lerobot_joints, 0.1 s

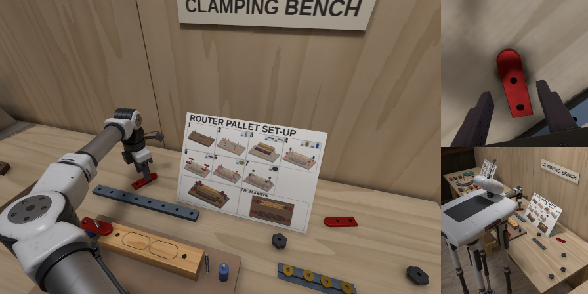R joints -59 93 93 66 86 88 39, 820 281 44, 1 1 -100, -72 -70 -1, 51. Torso joints 555. Base. Head 0 37. Camera 257 0 581, 80 0 -60, 0 -100 0
{"j1.pos": -58.6, "j2.pos": 93.1, "j3.pos": 92.9, "j4.pos": 65.8, "j5.pos": 86.4, "j6.pos": 88.3, "j7.pos": 38.8, "grip.pos": 46, "t1.pos": 555.2, "forward.pos": 0.0, "left.pos": 0.0, "turn_left.pos": 0.0, "pan.pos": 0.0, "tilt.pos": 36.7}

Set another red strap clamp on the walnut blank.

{"j1.pos": -58.6, "j2.pos": 91.4, "j3.pos": 94.0, "j4.pos": 66.1, "j5.pos": 87.6, "j6.pos": 86.5, "j7.pos": 38.6, "grip.pos": 46, "t1.pos": 555.2, "forward.pos": -0.2, "left.pos": 0.3, "turn_left.pos": 0.0, "pan.pos": -0.1, "tilt.pos": 36.6}
